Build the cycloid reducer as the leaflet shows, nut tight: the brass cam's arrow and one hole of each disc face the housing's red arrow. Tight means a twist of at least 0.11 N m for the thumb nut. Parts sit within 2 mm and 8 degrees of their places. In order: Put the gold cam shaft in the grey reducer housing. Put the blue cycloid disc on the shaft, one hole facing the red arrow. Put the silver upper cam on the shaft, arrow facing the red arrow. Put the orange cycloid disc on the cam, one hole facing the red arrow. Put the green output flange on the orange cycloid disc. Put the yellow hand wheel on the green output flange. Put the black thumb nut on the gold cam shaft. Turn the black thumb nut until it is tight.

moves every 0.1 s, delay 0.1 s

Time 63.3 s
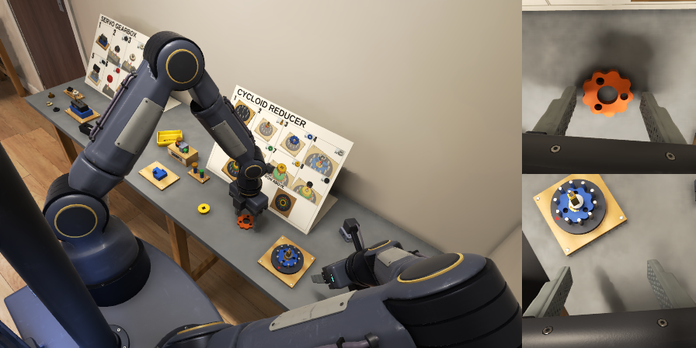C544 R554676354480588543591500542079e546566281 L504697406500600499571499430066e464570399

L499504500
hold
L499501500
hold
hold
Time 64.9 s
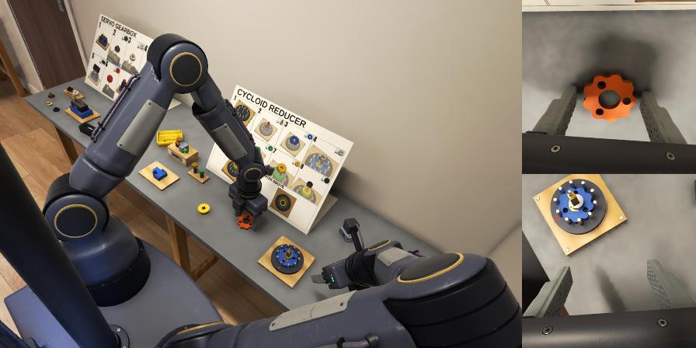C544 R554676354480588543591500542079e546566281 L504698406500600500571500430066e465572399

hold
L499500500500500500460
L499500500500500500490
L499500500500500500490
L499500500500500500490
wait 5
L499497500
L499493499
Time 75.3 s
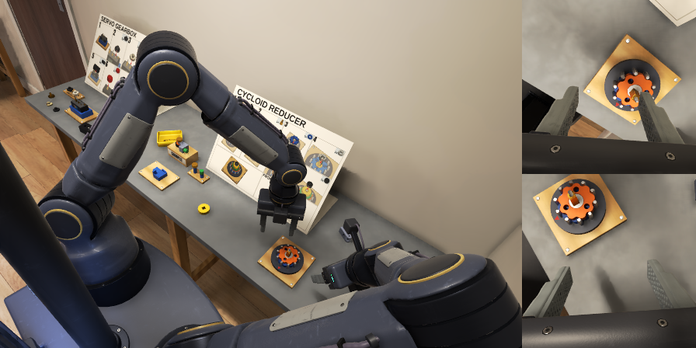C544 R554676354480588543591501542079e546566281 L521674383501600500599499488063e465560374

L456494531500496501500
L459497529500496500500
L462499528500496500497
L464500527500495500500
L465500527501495501500
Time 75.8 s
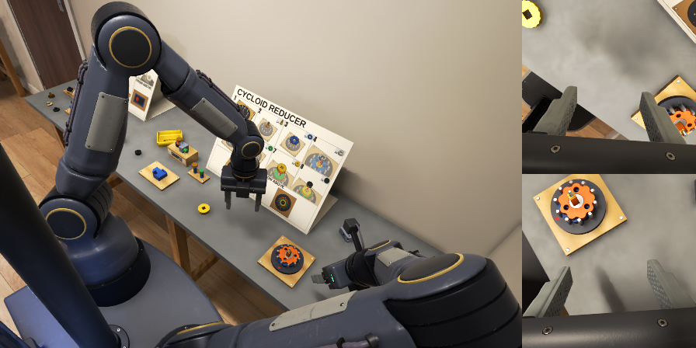C544 R554676354480588543591501542079e546566281 L498672399501600499600499496066e449554382

L465500527501495501506
L465500527500495500500
L464500527500495500500
L464500527500495500500
L465500528500495500500
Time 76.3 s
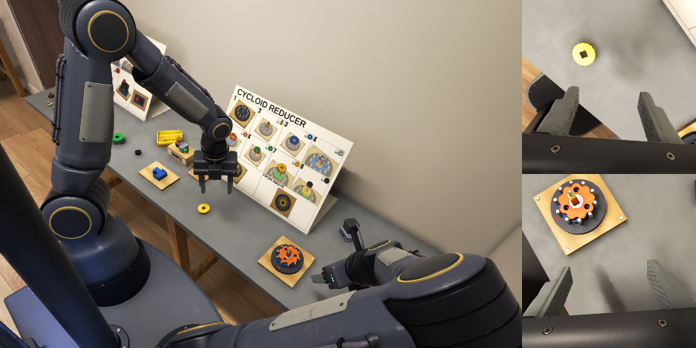C544 R554676354480588543591500542079e546566281 L479672413500600500600500505062e437552387

L466500528500495500500
L465500528501495501500
L465500527501494501500
L465499527500494500500
L466499527500495500500
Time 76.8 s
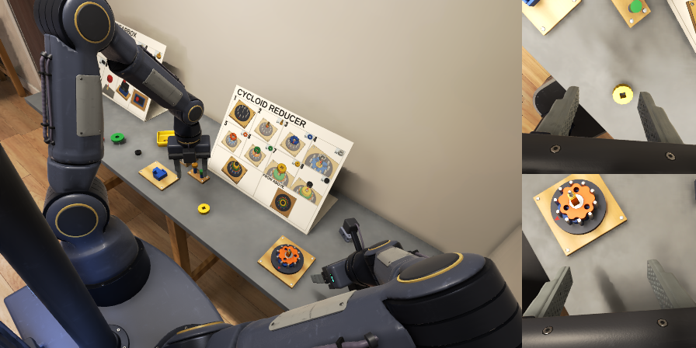C544 R554676354480588543591500542079e546566281 L460672428500600500599500515062e427552391

L465500528500495500500
L466500527500494500500
L466500528501494500500
L466500528501495500503
L467500528500495500500
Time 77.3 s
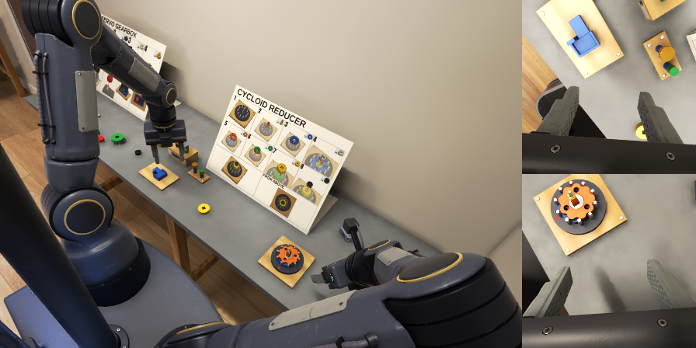C544 R554676354480588543591500542079e546566281 L441672442501600500597499526062e421554396

L467500529500495501500
L466500528500495501500
L467500528501495500497
L468500527501495500500
L468501528500496500500
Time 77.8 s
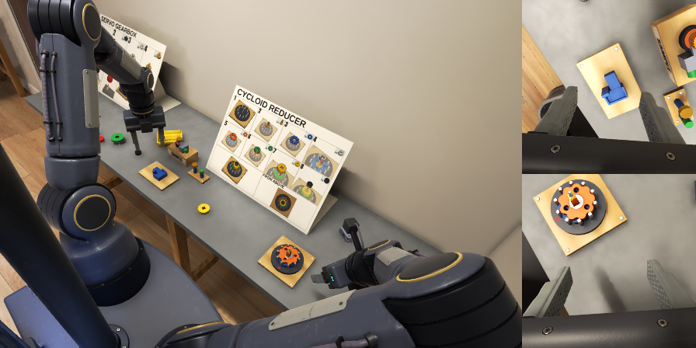C544 R554676354480588543591500542079e546566281 L423673457500600500594500534065e418558403

L468502528500496500500
L468504527500496500500
L468507527501496500500
L469510527501496500500
L470514528500496500500
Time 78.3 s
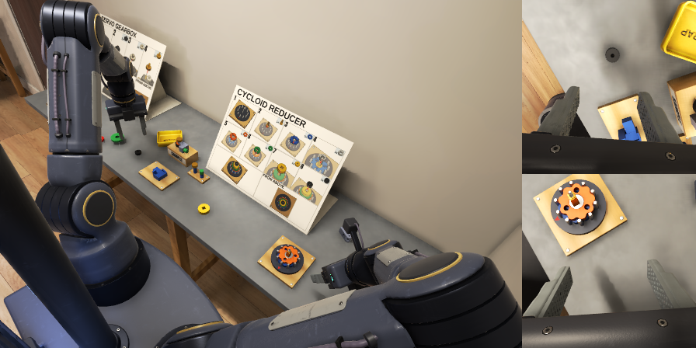C544 R554676354480588543591500542079e546566281 L406675472501600500591500542061e415566413

L471516527500496500500
L471518526501497500500
L473518525501497500500
L476516522
L482512516501498501500
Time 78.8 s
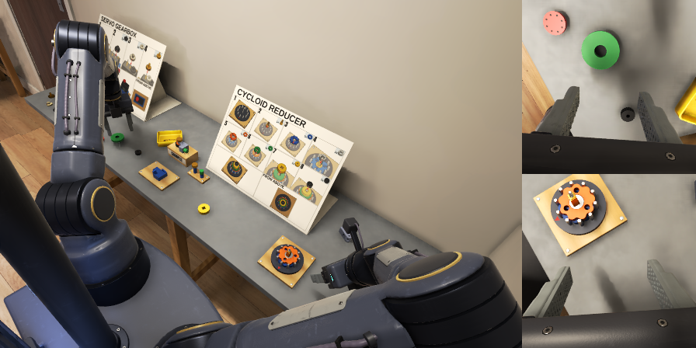C544 R554676354480588543591500542079e546566281 L390684487501600500588499548061e410581426

L487507511501498501500
L493503506
L497501502
L499499500
hold
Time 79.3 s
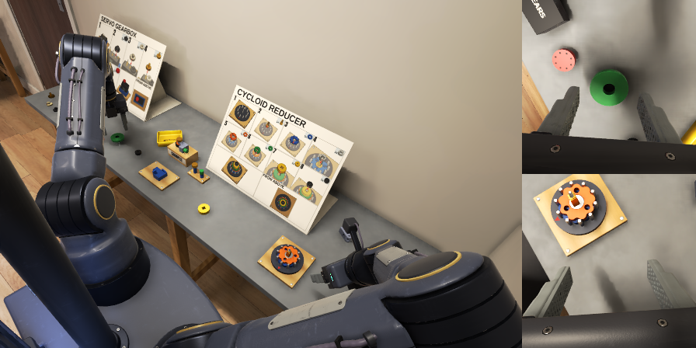C544 R554676354480588543591500542079e546566281 L383688493500600500587500550061e407588430

hold
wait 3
L501499498
hold
hold
hold
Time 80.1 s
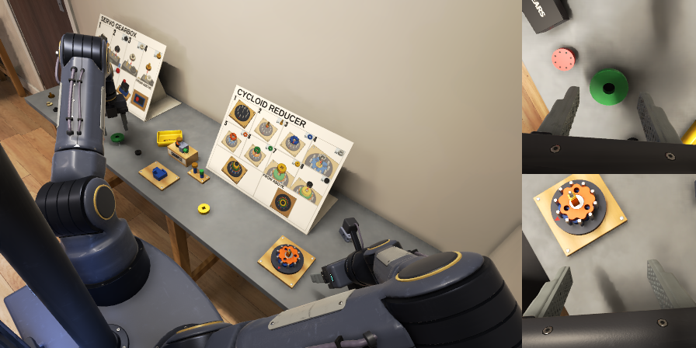C544 R554676354480588543591500542079e546566281 L384688492500600500587500550061e407588430

L500500499500500500503
L500503499500500500496
L499506499
L499508499500500500495
L500510499
L500510499
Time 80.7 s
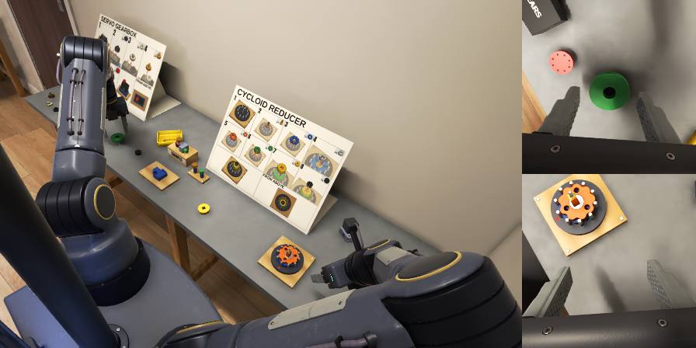C544 R554676354480588543591500542079e546566281 L384691492500600500587500550056e407589431

L500507499
L500504499
hold
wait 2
L500500499
L500500498
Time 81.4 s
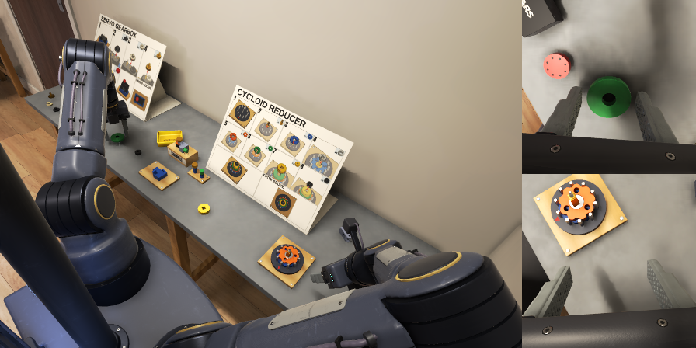C544 R554676354480588543591500542079e546566281 L384695493500600500587500550056e407592432

hold
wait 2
L500499499500500500460
L500499499500500500460
L499499499500500500460
hold
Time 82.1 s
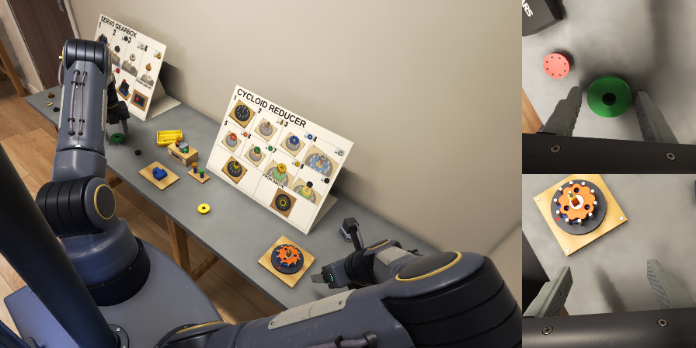C544 R554676354480588543591500542079e546566281 L384695492500600500587500550056e407592432

L500499499500500500460
L500499499500500500490
L500499499501500500490
L500499499501500500490
hold
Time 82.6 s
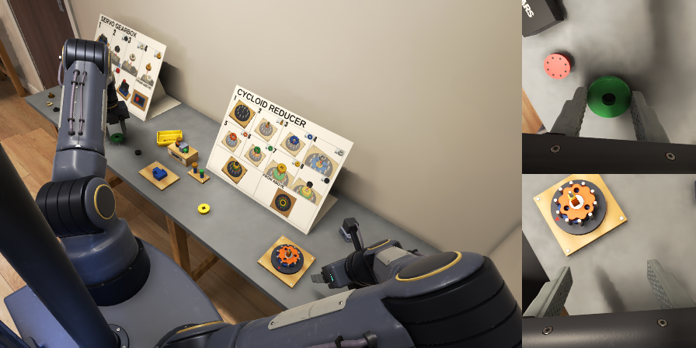C544 R554676354480588543591500542079e546566281 L384695492500600500587500550045e407591432

hold
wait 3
L500495499
L500490498
L501481497500501500500
L502474497500502499500
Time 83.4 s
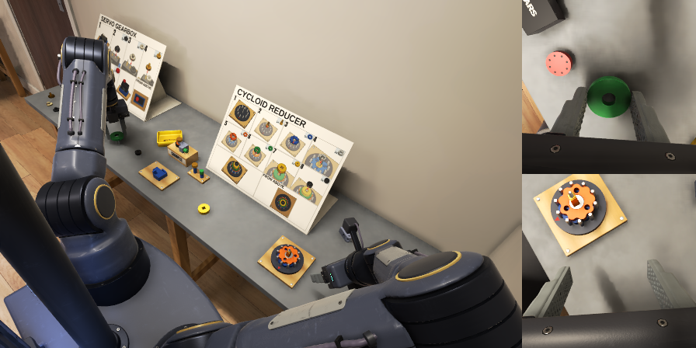C544 R554676354480588543591500542079e546566281 L384692492500600500587500549045e407590431

L505470495500503499500
L509472491499504500500
L516476485499506500500
L522480479500507500500
L528481473500507500500
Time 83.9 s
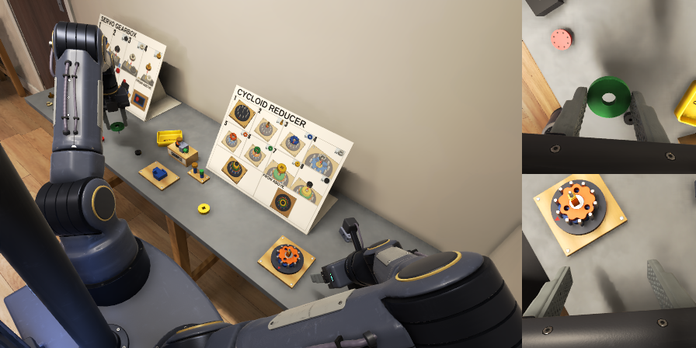C544 R554676354480588543591500542079e546566281 L389679488501600500591500542045e409580425

L532483468500507500500
L535487465500508500500
L536490465500509500500
L537492466499509500500
L535494468499508500500
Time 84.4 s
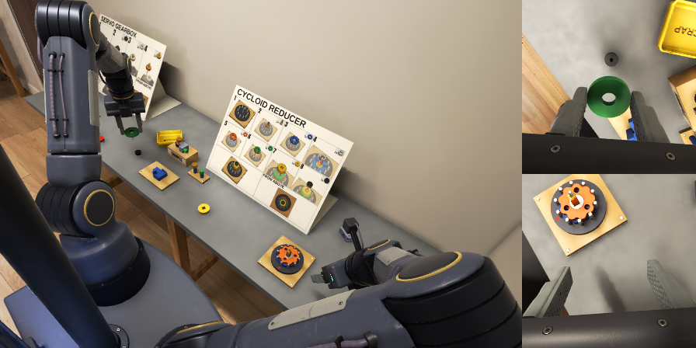C544 R554676354480588543591500542079e546566281 L408671471500600501596500528045e414564411

L533497469500508500500
L531498470500508500500
L532499471500508500500
L533499471499507499500
L533499470499507499500
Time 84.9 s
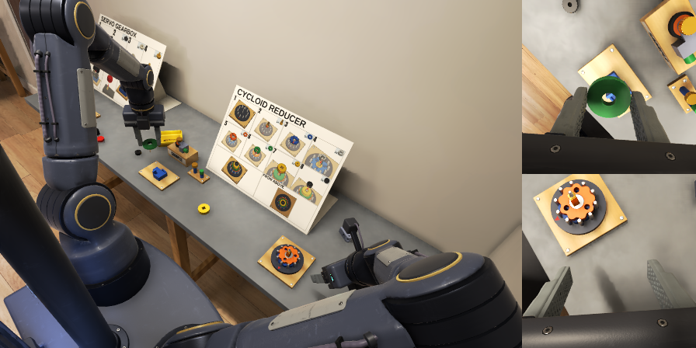C544 R554676354480588543591500542079e546566281 L425670457500600501599500515045e416557401

L532499470500508500500
L532499471500508500500
L533499472500508500500
L533500472500508500500
L533501471500508499500
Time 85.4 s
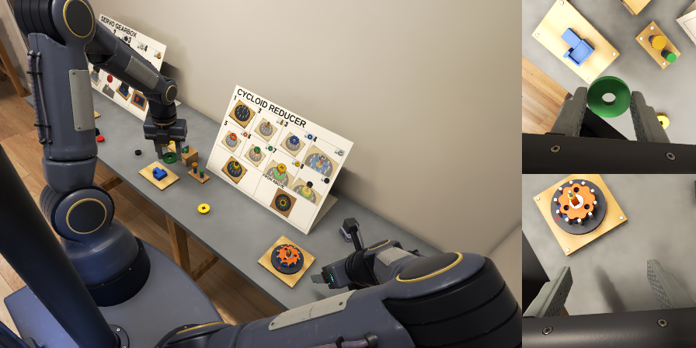C544 R554676354480588543591500542079e546566281 L445670440500600500600500498045e418553395

L532500472499508499500
L532500472499508500500
L533500472500507500500
L533499472500508500500
L534499472500508499500
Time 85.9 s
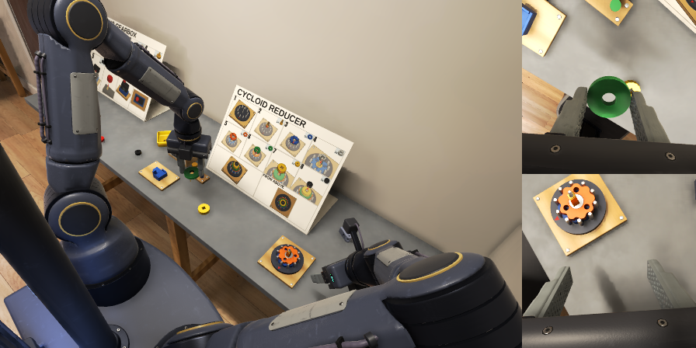C544 R554676354480588543591500542079e546566281 L462671427500600500599500486045e425552393

L534500472500508499500
L533500472500508500500
L534499472500508500500
L534499472500507499500
L533499472499507499500
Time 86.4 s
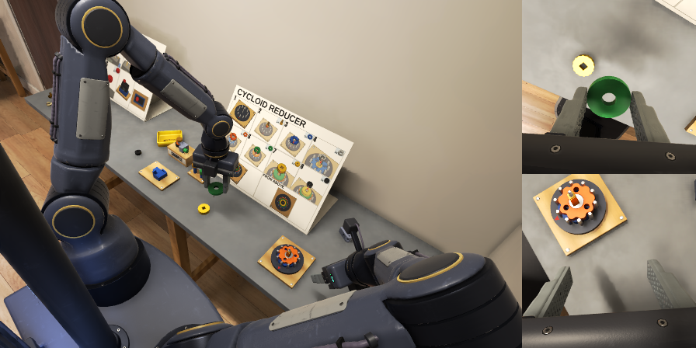C544 R554676354480588543591500542079e546566281 L483671411500600500595500469045e435553390

L532499473499507500500
L532500473500508500500
L532499473500508499500
L532499473500507499500
L532500473500507500500
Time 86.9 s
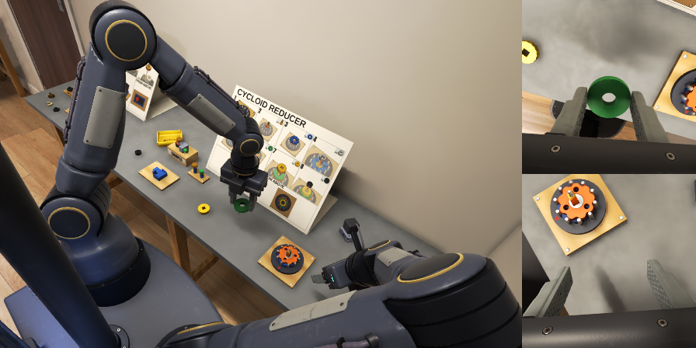C544 R554676354480588543591500542079e546566281 L502671397500600500590500456045e447555386

L533501473500507500500
L533504474500507499500
L533507474500507499500
L531509476500507500500
L530510477500506500500
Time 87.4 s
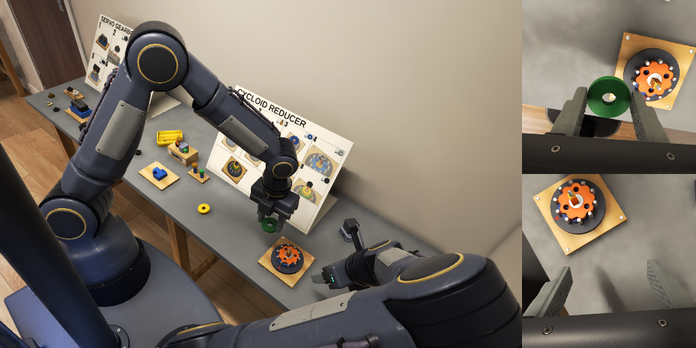C544 R554676354480588543591500542079e546566281 L521673383500600500583500445045e462560381

L526509480500505499500
L520507483499504499500
L513504489499503499500
L507502494500502500500
L502500497
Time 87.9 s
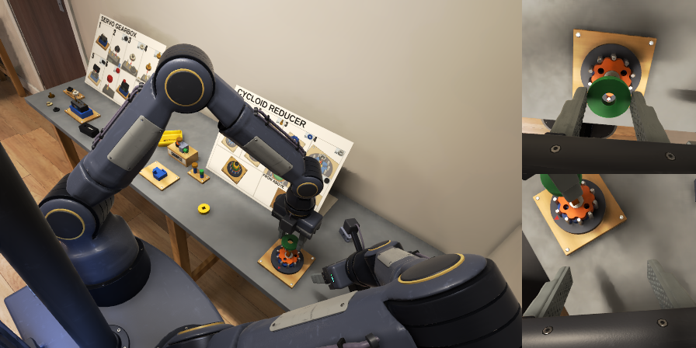C544 R554676354480588543591500542079e546566281 L533677375500600499579500438045e473567376

L500499499
L499499500500500499500
hold
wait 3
L498499501
L498500501
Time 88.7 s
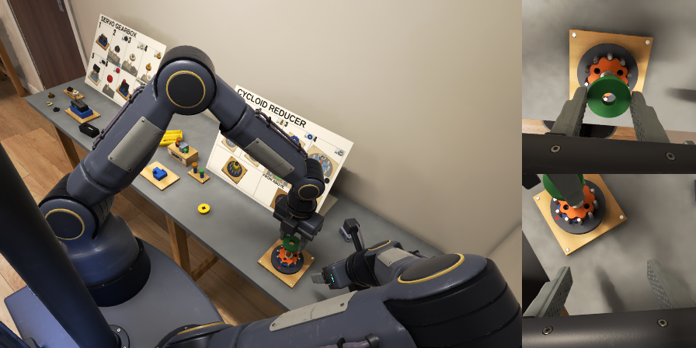C544 R554676354480588543591500542079e546566281 L533677374500600500578500438045e473567376

L498500501
hold
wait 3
L498500500
L498502499500499500500
L498503499
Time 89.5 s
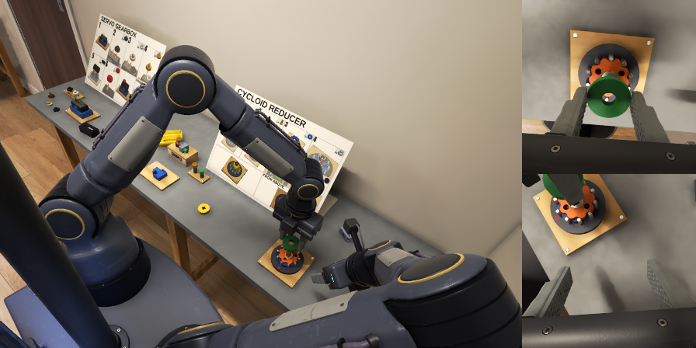C544 R554676354480588543591500542079e546566281 L533678375500600500578500438045e473567376

L499504499500499500500
L499504500
L499505500
L498505500
L498505500
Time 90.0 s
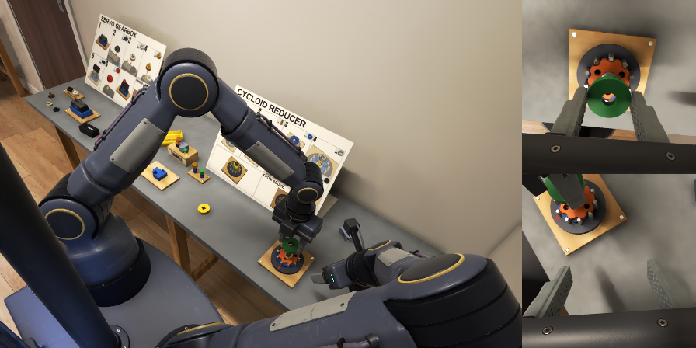C544 R554676354480588543591500542079e546566281 L533680374500600500579500439045e475568376

L498505500
L499505500
L499505500
L499505500
L499504500
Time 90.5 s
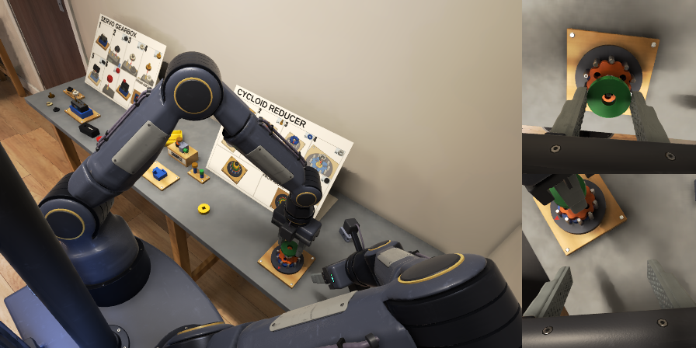C544 R554676354480588543591500542079e546566281 L533683374500600500579500439045e476570376

L499502500
L499501500
hold
L498500500
hold
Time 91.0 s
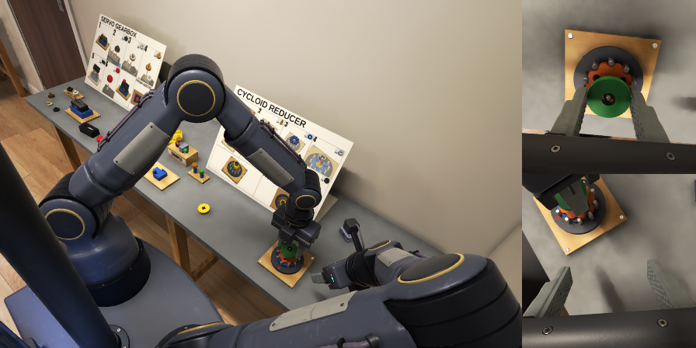C544 R554676354480588543591500542079e546566281 L533685374500600500579500439045e477571376

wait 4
L499499501
L499500501
hold
L499501500
L499501500
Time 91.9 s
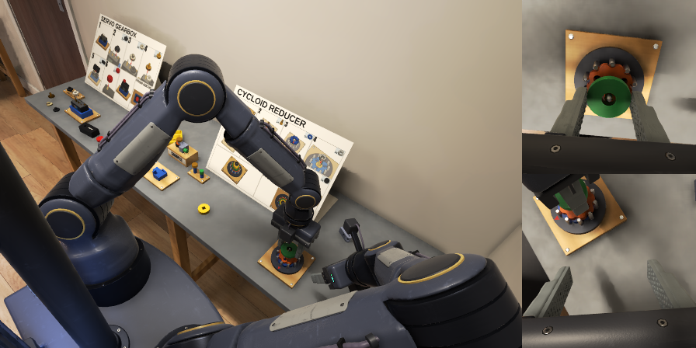C544 R554676354480588543591500542079e546566281 L533685374500600500579500439045e477571376

L499502500
L499502500
hold
L499501500
L499501500
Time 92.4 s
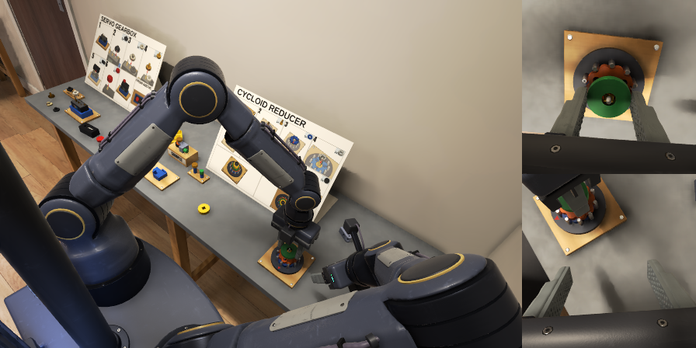C544 R554676354480588543591500542079e546566281 L533686374500600500579500439045e478571376

L499502500
hold
L499501500
L499501500
L498501500
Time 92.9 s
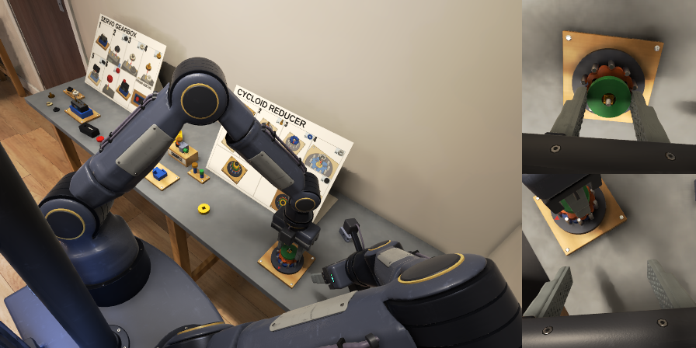C544 R554676354480588543591500542079e546566281 L533687374500600500579500439045e478572376

L498501500
L499502500
L499502500
L498501500
L498501500
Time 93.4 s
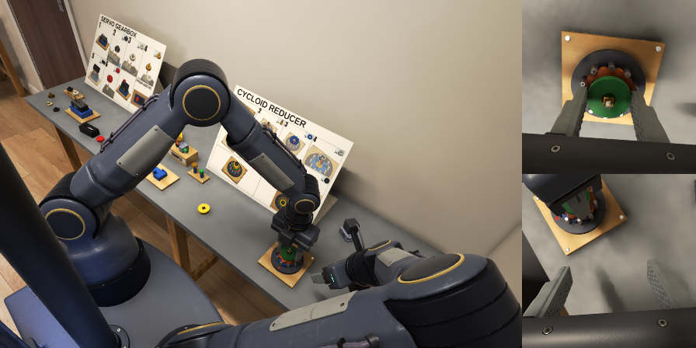C544 R554676354480588543591500542079e546566281 L533689374500600500579500439045e479573376

L499501500
L499501500
L499501500
L499501500
L499501500
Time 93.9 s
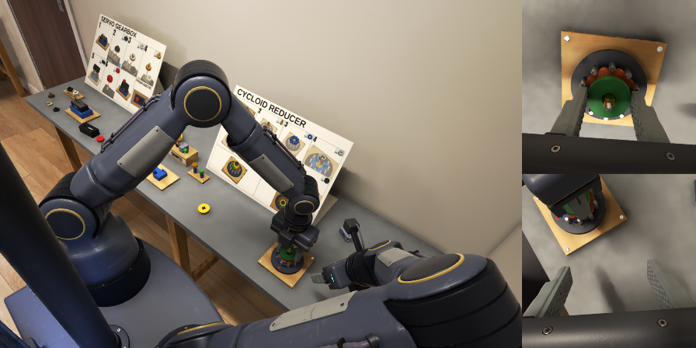C544 R554676354480588543591500542079e546566281 L533690374500600500579500439045e479573376

L499502500
hold
L499499500
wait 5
L498499500500500500515
L498499500500500500509
hold
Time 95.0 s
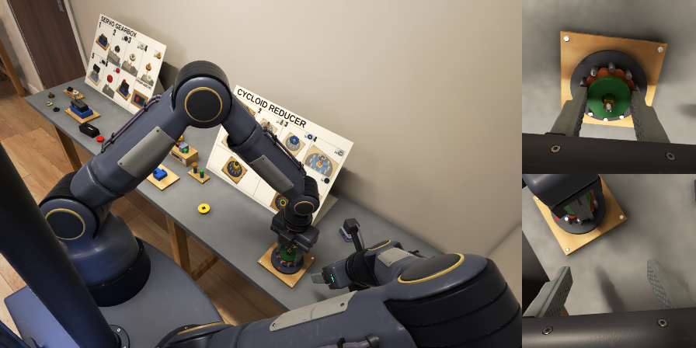C544 R554676354480588543591500542079e546566281 L533690374500600500579500439045e480573376

L499500500
hold
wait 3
L499495500
L499490500
L498483500
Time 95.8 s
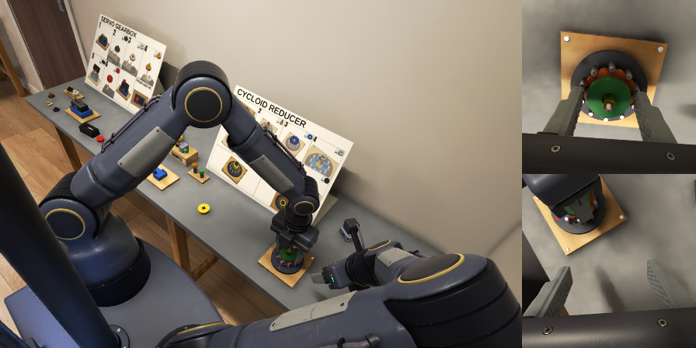C544 R554676354480588543591500542079e546566281 L533690374500600500579500439054e479573376

L498478500
L496480501
L492485504
L484489511501502500500
L475492518501503500500
